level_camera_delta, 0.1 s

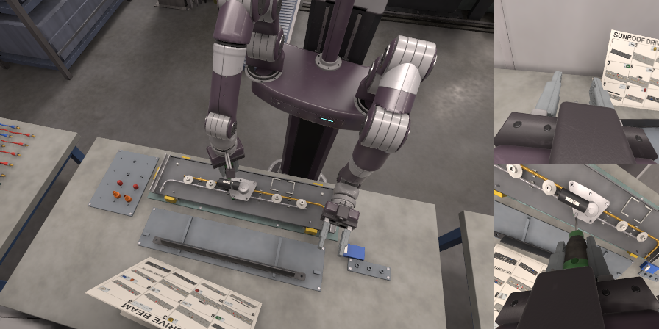R -76 760 425, 0 100 1, 92 -1 39, 31. L 212 796 190, -38 7 -92, -93 0 38, 45. Base. Camera 1015, -2 87 50, 100 2 0

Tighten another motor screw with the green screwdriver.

R498497505500455500469 L500500500 B500500500
